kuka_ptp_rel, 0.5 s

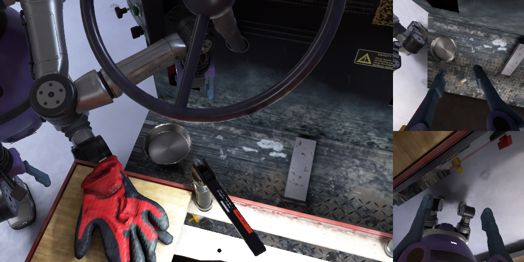R joints 75 11 -79 96 -104 100 -97, 428 8 359, 0 0 -100, 0 -100 0, 100. L joints 68 -20 82 112 106 100 71, 355 473 307, -5 -4 -100, 32 94 -6, 60. Torso joints 80. Camera 1001 179 1217, -50 22 -84, 48 87 -5

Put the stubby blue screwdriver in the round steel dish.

R: PTP_REL {A1 0.96, A2 4.01, A3 -1.70, A4 6.42, A5 1.85, A6 -1.12, A7 3.00}
L: PTP_REL {A1 2.53, A2 3.65, A3 19.53, A4 -8.45, A5 7.18, A6 -5.10, A7 -22.27}
